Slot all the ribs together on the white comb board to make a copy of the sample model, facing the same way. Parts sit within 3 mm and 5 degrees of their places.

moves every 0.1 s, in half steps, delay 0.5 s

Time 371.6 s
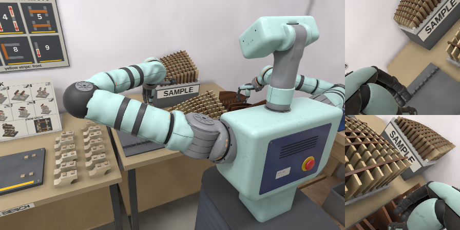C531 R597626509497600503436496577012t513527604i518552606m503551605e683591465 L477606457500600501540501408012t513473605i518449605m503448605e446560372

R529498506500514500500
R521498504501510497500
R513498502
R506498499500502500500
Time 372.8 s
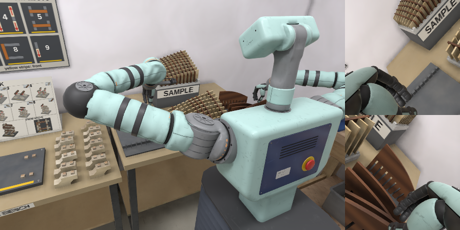C531 R619627514499600504464496593012t513527604i518552606m503551605e691575453 L477606457500600501540501408012t513473605i518449605m503448605e446560372

hold
R501496497
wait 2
R501500497
R502504496e501516502
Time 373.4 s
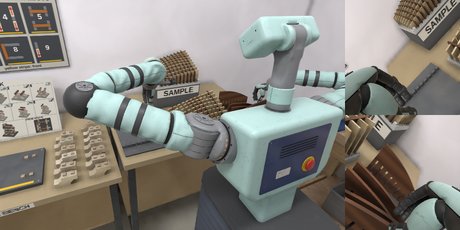C531 R618627514499600504464496593012t513527604i518552606m503551605e691576453 L477606457500600501540501408012t513473605i518449605m503448605e446560372

R502506496
R502506496
R502508496500502500500
R501508497
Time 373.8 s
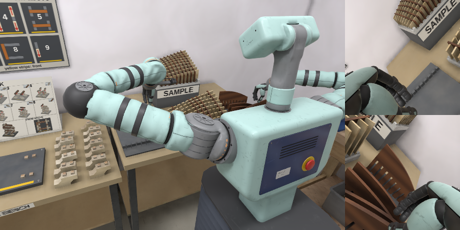C531 R618627514499600504464496593012t513527604i518552606m503551605e691575453 L477606457500600501540501408012t513473605i518449605m503448605e446560372

R501508497
R501508497
R501508497
R501510497
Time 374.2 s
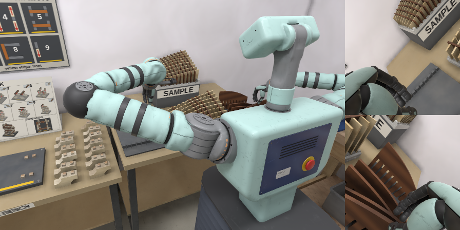C531 R619629514499600504464496593012t513527604i518552606m503551605e692578453 L477606457500600501540501408012t513473605i518449605m503448605e446560372

R501506497
R501500497
hold
hold
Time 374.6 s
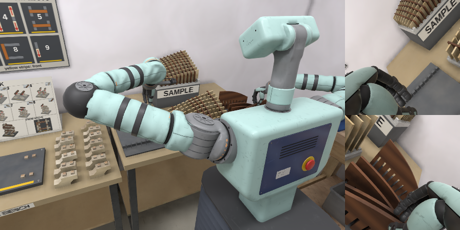C531 R619631514499600504465496594012t513527604i518552606m503551605e692580453 L477606457500600501540501408012t513473605i518449605m503448605e446560372

Rt499503500i500496500m500497500
Rt499505500i500494500m500495500
Ri500494500m500495500
Rt500505500i500493499m500495500
Rt500501500m500499500
Rt501505498i499496498m500499499
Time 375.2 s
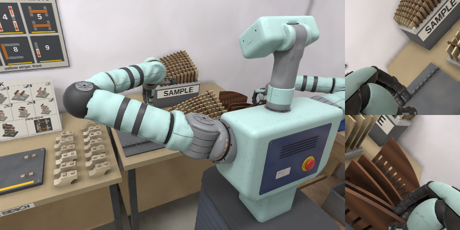C531 R619633514499600504465496594012t513527604i518552606m503551605e692581453 L477606457500600501540501408012t513473605i518449605m503448605e446560372

Rt501510496i499495497m500498498
Rt502512495i499494497m500497498
Rt501511496
Ri499493498
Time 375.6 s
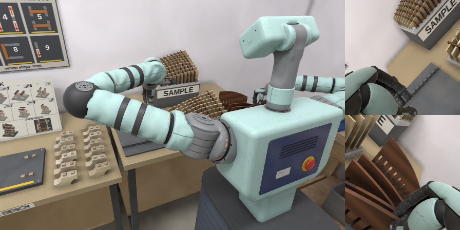C531 R619633514499600504465496594004t512530605i518546606m503547606e692581453 L477606457500600501540501408012t513473605i518449605m503448605e446560372

hold
hold
R502494499
R502490499
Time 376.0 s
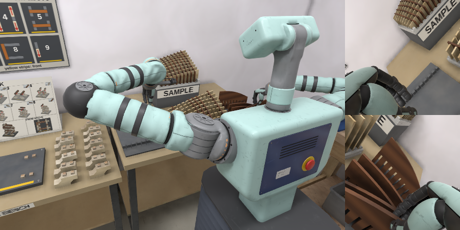C531 R619633514499600504465496594002t512532604i518545605m503547605e692582453 L477606457500600501540501408012t513473605i518449605m503448605e446560372

R501482497
R501476497
R501470497
R499464498
R499460498
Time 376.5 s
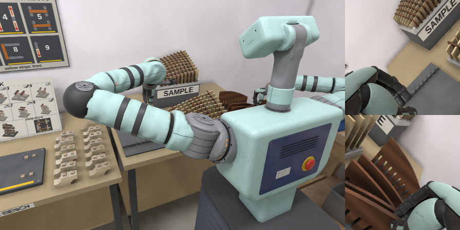C531 R619633514499600504465496594002t512532604i517545606m503547605e692581453 L477606457500600501540501408012t513473605i518449605m503448605e446560372

R502456499
R501450497
R500444496e495460491
R501440495500498500500e497468490
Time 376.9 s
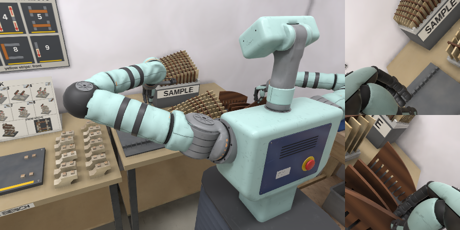C531 R619628514499600504465496594002t512532604i517545606m503547605e692577453 L477606457500600501540501408012t513473605i518449605m503448605e446560372

R502440496
R501444497
R500448496500498500500
R497450495
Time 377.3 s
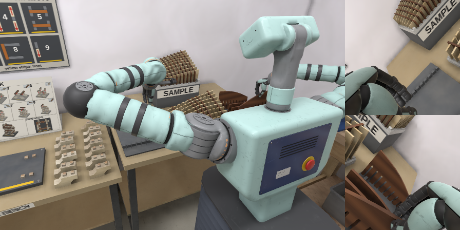C531 R618618514499600504465496594002t512532604i517545606m503547605e691570452 L477606457500600501540501408012t513473605i518449605m503448605e446560372

R495458496500496500500
R492468493500492500500e489468493
R490474494500490500500
R489482497501490502500
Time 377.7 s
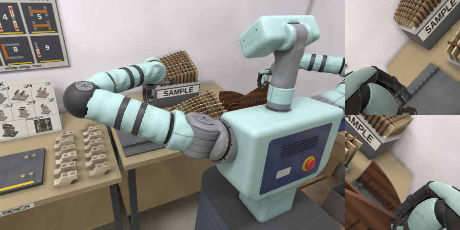C531 R618606514499600504464496593002t512532604i517545606m503547605e689562450 L477606457500600501540501408012t513473605i518449605m503448605e446560372

R491490496501492502500
R495494496
R501496497500498500500
hold
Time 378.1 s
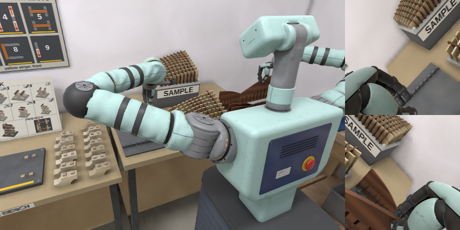C531 R616598514499600504460496592002t512532604i517545606m503547605e688557449 L477606457500600501540501408012t513473605i518449605m503448605e446560372

hold
hold
hold
R501496495
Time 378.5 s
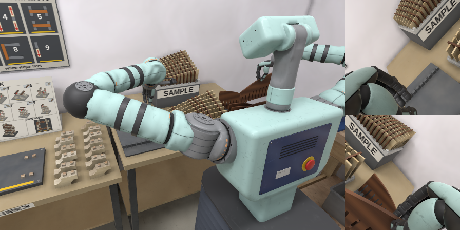C531 R614597514498600504456496589002t512532604i517545606m503547605e686553448 L477606457500600501540501408012t513473605i518449605m503448605e446560372

Rt500509497i500492497
hold
R502496496
hold
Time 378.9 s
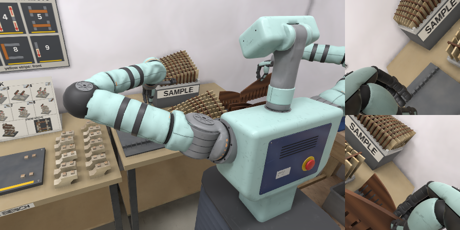C531 R615597514498600504455496589002t512532604i517545606m503547605e686553448 L477606457500600501540501408012t513473605i518449605m503448605e446560372

hold
hold
Re502506503
Re503512505
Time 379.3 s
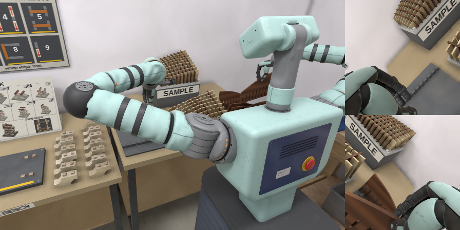C531 R615597514498600504455496589002t512532604i518545606m503547605e686553448 L477606457500600501540501408012t513473605i518449605m503448605e446560372

hold
Re500506504
hold
hold
hold
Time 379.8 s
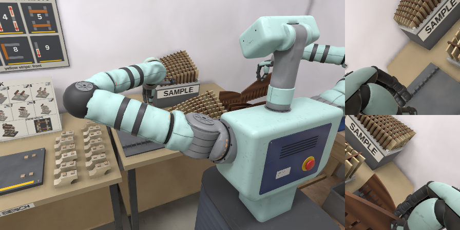C531 R615596514498600504455496589002t512531604i518545606m503547605e687554448 L477606457500600501540501408012t513473605i518449605m503448605e446560372

hold
hold
R502496496
R505494497
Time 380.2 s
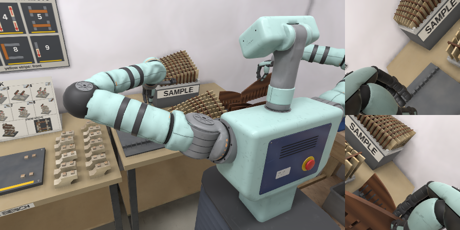C531 R615597514498600504455496589002t512531604i518545606m503547605e687556449 L477606457500600501540501408012t513473605i518449605m503448605e446560372

R506492499
R506492499
R506492499501498502500
R503492498501496502500
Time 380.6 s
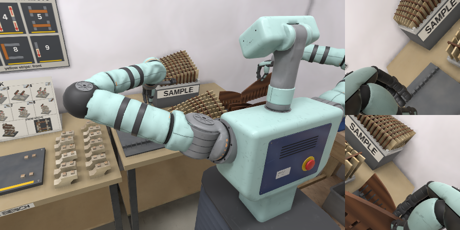C531 R615597514498600504455496589002t512531604i518545606m503547605e687556449 L477606457500600501540501408012t513473605i518449605m503448605e446560372

R497494499501494502500e503512510
R492494498501492502500t502509497i499493497
R484492496499490503500e498514517
R483492494498490501500e498514520
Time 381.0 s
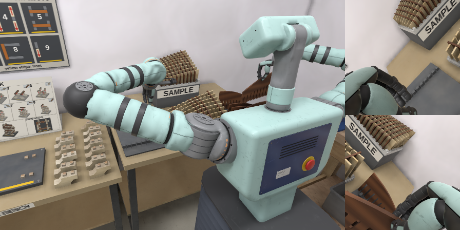C531 R616596514498600504455496589002t512531604i518545606m503547605e688558449 L477606457500600501540501408012t513473605i518449605m503448605e446560372

R480492493500490500500e494514522
R479494491500490500500e491510521
R479494491499490498500e490508519
R484492493501492497500
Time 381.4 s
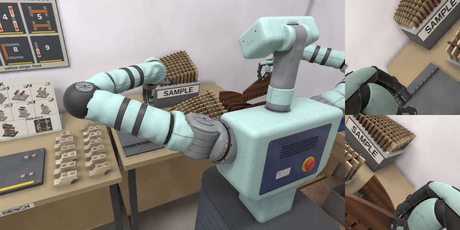C531 R615595514497600504451495587002t512531604i518545605m503547605e689561450 L477606457500600501540501408012t513473605i518449605m503448605e446561372

R488494495502494499500
R494494497e497500506
R500496496500498500500
hold
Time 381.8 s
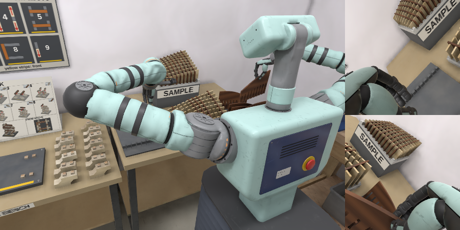C531 R611594513496600503445495583002t512531604i517545605m503547605e688563454 L477606457500600501540501408012t513473605i518449605m503448605e446560372

hold
hold
hold
hold
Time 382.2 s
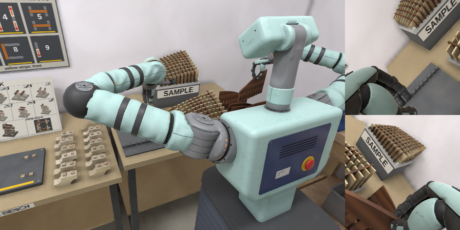C531 R608594513497600503441496581002t512531604i517545605m503547605e686563456 L477606457500600501540501408012t513473605i518449605m503448605e446560372

R499496498
hold
hold
R499492498
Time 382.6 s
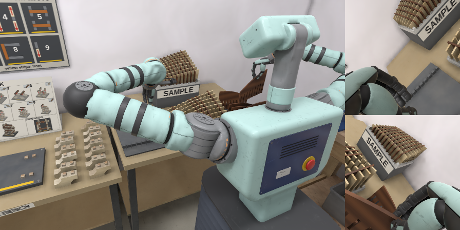C531 R608594513497600503441496580002t512531604i517545605m503547605e686563456 L477606457500600501540501408012t513473605i518449605m503448605e446560372

R496488498500498500500
R491484496500494500500
R486480496500490500500
R483482498500488500500
